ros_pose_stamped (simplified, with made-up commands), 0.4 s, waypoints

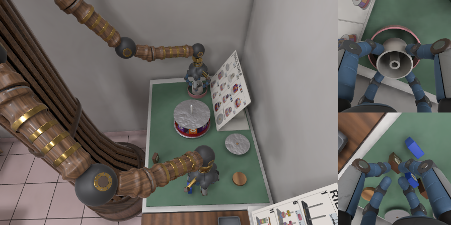R 662 -312 117, 1 0 -100, -3 100 0, 29, tips 0 -24 179, 24 0 179, 0 24 179, -24 0 179. L 684 376 74, 0 0 -100, -25 -97 0, 66, tips 0 44 178, 43 0 178, 0 -43 178, -43 0 178. Base. Camera 602 -698 1195, -8 60 -79, 100 0 -9
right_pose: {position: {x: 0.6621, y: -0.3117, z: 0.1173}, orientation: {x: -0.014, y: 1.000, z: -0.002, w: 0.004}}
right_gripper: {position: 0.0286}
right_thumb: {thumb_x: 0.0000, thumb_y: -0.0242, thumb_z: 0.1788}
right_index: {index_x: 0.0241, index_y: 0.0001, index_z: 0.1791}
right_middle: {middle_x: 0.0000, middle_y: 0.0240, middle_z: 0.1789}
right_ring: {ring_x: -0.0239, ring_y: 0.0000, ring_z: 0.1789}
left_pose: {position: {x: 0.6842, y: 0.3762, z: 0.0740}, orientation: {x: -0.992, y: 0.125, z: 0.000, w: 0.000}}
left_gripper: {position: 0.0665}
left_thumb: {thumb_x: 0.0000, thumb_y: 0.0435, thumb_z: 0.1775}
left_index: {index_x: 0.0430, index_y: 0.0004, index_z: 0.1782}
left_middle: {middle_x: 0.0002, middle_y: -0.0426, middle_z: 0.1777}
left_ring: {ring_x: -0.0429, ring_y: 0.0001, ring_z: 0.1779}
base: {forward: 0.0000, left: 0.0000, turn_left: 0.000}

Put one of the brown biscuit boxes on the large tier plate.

right_pose: {position: {x: 0.6622, y: -0.3118, z: 0.1168}, orientation: {x: 0.095, y: 0.995, z: 0.013, w: 0.000}}
right_gripper: {position: 0.0482}
right_thumb: {thumb_x: 0.0000, thumb_y: -0.0341, thumb_z: 0.1788}
right_index: {index_x: 0.0340, index_y: 0.0001, index_z: 0.1791}
right_middle: {middle_x: 0.0000, middle_y: 0.0338, middle_z: 0.1788}
right_ring: {ring_x: -0.0337, ring_y: 0.0000, ring_z: 0.1789}
left_pose: {position: {x: 0.6841, y: 0.3717, z: 0.1041}, orientation: {x: -0.992, y: 0.125, z: 0.000, w: 0.000}}
left_gripper: {position: 0.0510}
left_thumb: {thumb_x: 0.0000, thumb_y: 0.0271, thumb_z: 0.1709}
left_index: {index_x: 0.0159, index_y: 0.0003, index_z: 0.1661}
left_middle: {middle_x: -0.0006, middle_y: -0.0181, middle_z: 0.1671}
left_ring: {ring_x: -0.0163, ring_y: -0.0001, ring_z: 0.1664}
base: {forward: 0.0001, left: 0.0001, turn_left: 0.000}
